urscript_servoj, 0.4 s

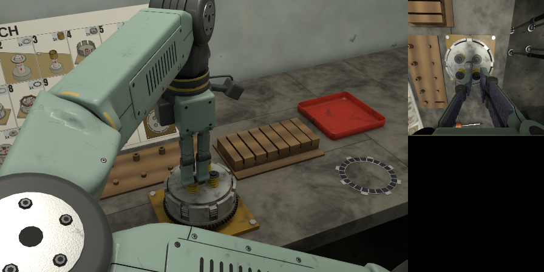R joints -71 111 74 116 64 94 49, 622 50 122, 0 0 -100, -99 15 0, 16. Torso joints 569. Base. Camera 167 286 538, 71 -41 -57, -51 -86 -3
servoj([-1.2336, 1.9370, 1.2886, 2.0327, 1.1137, 1.6458, 0.8513])
rq_move(221)
set_torso([0.569])
set_base([0.000, 0.000, 0.0000])

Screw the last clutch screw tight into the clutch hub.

servoj([-1.2402, 1.9486, 1.2933, 2.0332, 1.1060, 1.6333, -0.0160])
